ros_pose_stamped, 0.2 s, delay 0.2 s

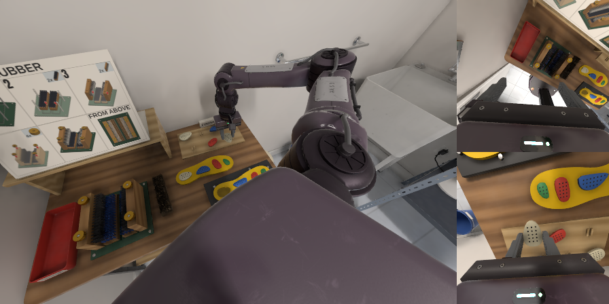R 426 -421 896, 0 -1 -100, 52 86 -1, 40. L 523 232 1221, 0 0 -100, 0 -100 0, 110. Base. Head -49 54. Camera 104 -56 1446, 38 -44 -82, -75 -66 0
right_pose: {position: {x: 0.4265, y: -0.4205, z: 0.8961}, orientation: {x: 0.268, y: 0.963, z: -0.003, w: 0.001}}
right_gripper: {position: 0.0395}
left_pose: {position: {x: 0.5229, y: 0.2322, z: 1.2206}, orientation: {x: -1.000, y: 0.000, z: 0.001, w: 0.000}}
left_gripper: {position: 0.1100}
base: {forward: 0.0000, left: 0.0000, turn_left: 0.000}
head: {pan: -0.851, tilt: 0.951}

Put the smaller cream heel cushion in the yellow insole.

right_pose: {position: {x: 0.4008, y: -0.3860, z: 0.8990}, orientation: {x: 0.121, y: 0.993, z: -0.002, w: -0.003}}
right_gripper: {position: 0.0344}
left_pose: {position: {x: 0.5228, y: 0.2321, z: 1.2207}, orientation: {x: -1.000, y: 0.000, z: 0.001, w: 0.000}}
